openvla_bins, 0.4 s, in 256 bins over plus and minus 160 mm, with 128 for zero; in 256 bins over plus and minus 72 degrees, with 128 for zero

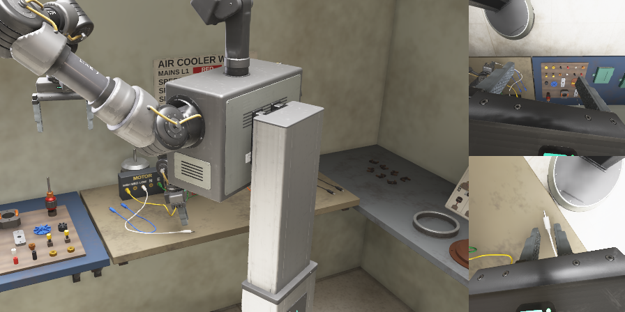R -169 216 1818, 19 90 39, 4 39 -92, 26. L -426 -77 1343, -2 92 39, -97 7 -22, 110. Base. Camera 969, 2 -92 -39

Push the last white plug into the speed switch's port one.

131 153 140 128 127 128 60 128 128 128 128 128 128 255 128 128 128
